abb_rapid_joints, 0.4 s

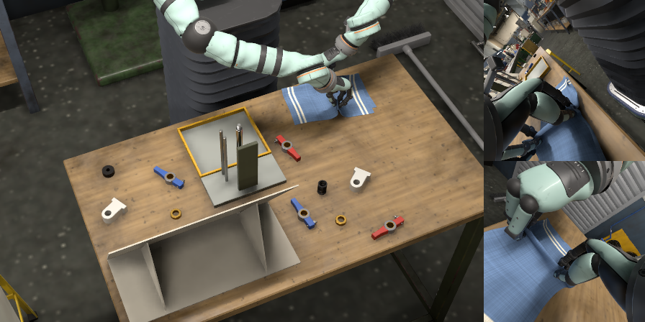R joints 71 3 -76 52 105 -51 -22, 452 167 35, 0 0 -100, 4 100 0, 0, tips 13 32 104, 18 44 105, 3 44 104. L joints 46 65 -70 110 110 -51 -38, 354 173 37, 0 0 -100, 4 100 0, 0, tips 12 -31 104, 18 -43 105, 4 -43 105. Torso joints 340. Base. Camera 1611 -590 1549, -56 23 -79, 39 92 -1
T_ROB_R: MoveAbsJ [71.1,3.3,-76.0,52.5,104.5,-50.9,-22.5], vmax, fine, tool0;
T_ROB_R: g_MoveTo 0.0;
T_ROB_R: Set_thumb [13.3,31.8,104.0];
T_ROB_R: Set_index [18.4,44.1,105.3];
T_ROB_R: Set_middle [3.4,43.8,104.4];
T_ROB_L: MoveAbsJ [46.2,64.8,-69.6,110.3,109.6,-51.0,-38.3], vmax, fine, tool0;
T_ROB_L: g_MoveTo 0.0;
T_ROB_L: Set_thumb [11.9,-30.8,104.0];
T_ROB_L: Set_index [18.0,-43.0,105.3];
T_ROB_L: Set_middle [3.9,-43.0,104.9];
Set_torso [340.0];
Set_base [0.0,0.0,0.0];

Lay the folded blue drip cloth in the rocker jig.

T_ROB_R: MoveAbsJ [72.2,4.1,-76.1,54.2,104.5,-51.8,-20.4], vmax, fine, tool0;
T_ROB_R: Set_thumb [13.9,43.1,99.8];
T_ROB_R: Set_index [16.8,36.5,101.7];
T_ROB_R: Set_middle [3.5,41.7,103.4];
T_ROB_L: MoveAbsJ [47.0,65.7,-69.3,111.4,110.4,-51.7,-37.4], vmax, fine, tool0;
T_ROB_L: Set_thumb [13.8,-41.9,100.4];
T_ROB_L: Set_index [17.0,-34.9,102.0];
T_ROB_L: Set_middle [4.2,-39.5,103.2];
Set_base [-0.2,0.2,0.0];
